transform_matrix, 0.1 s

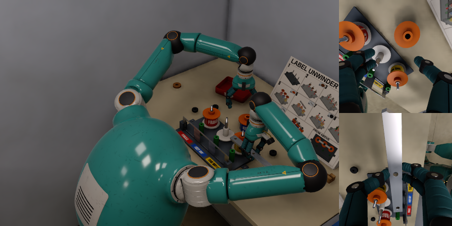R 388 -134 1001, 1 0 -100, -100 -5 -1, 17, tips 0 -17 144, 12 17 146, -12 17 146. L 528 116 1006, 1 1 -100, 76 -65 0, 74, tips 0 45 146, 12 -46 147, -12 -46 147. Base. Camera -437 -959 2104, 39 68 -63, 86 -51 -2
right matrix: 0.051 -0.999 0.007 0.388 -0.999 -0.051 0.003 -0.134 -0.003 -0.007 -1.000 1.001; gripper: 0.017; thumb: 0.000 -0.017 0.144; index: 0.012 0.017 0.146; middle: -0.012 0.017 0.146
left matrix: 0.647 0.763 0.005 0.528 0.763 -0.647 0.005 0.116 0.007 0.000 -1.000 1.006; gripper: 0.074; thumb: 0.000 0.045 0.146; index: 0.012 -0.046 0.147; middle: -0.012 -0.046 0.147
base: 0.000 0.000 0.000

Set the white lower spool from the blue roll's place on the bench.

right matrix: 0.051 -0.999 0.008 0.388 -0.999 -0.051 0.003 -0.133 -0.002 -0.008 -1.000 1.002; gripper: 0.002; thumb: 0.000 0.015 0.126; index: 0.012 -0.014 0.130; middle: -0.012 -0.014 0.130
left matrix: 0.558 0.830 -0.002 0.485 0.830 -0.558 0.007 0.114 0.005 -0.005 -1.000 1.002; gripper: 0.059; thumb: 0.000 0.039 0.145; index: 0.012 -0.035 0.147; middle: -0.012 -0.034 0.147
